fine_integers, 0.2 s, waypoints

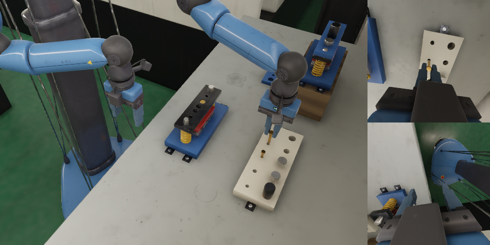R 289 -40 99, 0 0 -100, -97 -26 0, 68. L 613 222 85, 0 0 -100, 97 26 0, 13. Base. Camera 878 -406 789, -48 49 -73, 71 71 0
28944,-3966,9875,24930,-19077,3,6796,61268,22227,8482,19142,24906,35,1270,0,0,0

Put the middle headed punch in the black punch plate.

28896,-3971,9892,24927,-19084,27,6796,59308,21386,12447,19148,24923,15,655,-2,-3,0
